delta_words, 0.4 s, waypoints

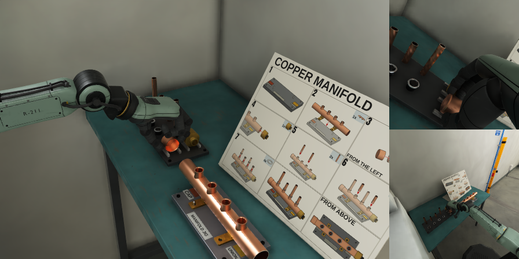R -65 598 884, 23 97 12, 86 -26 45, 34, tips 20 29 148, 31 82 150, 8 83 149, -13 48 75. Base. Camera 641, 0 54 84, 100 0 0

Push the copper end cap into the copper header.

R right 1 up 24 near 4 tipaway 0 close 15t502526492i498487497m499487496r500501496 B500500500
